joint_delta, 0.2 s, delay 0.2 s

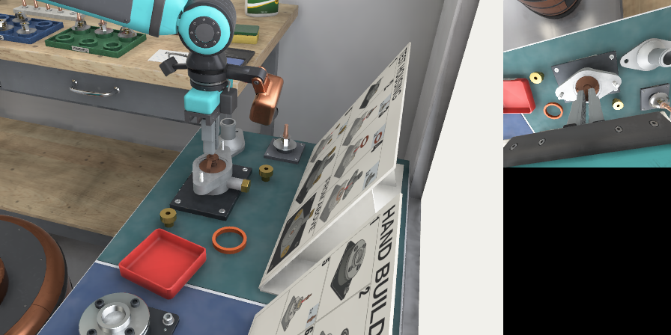R joints -27 5 101 0 75 15, 627 290 103, 0 0 -100, -21 98 0, 7. Camera 1038 -321 569, -39 72 -57, 87 49 3

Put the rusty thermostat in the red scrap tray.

R515490463500548485493
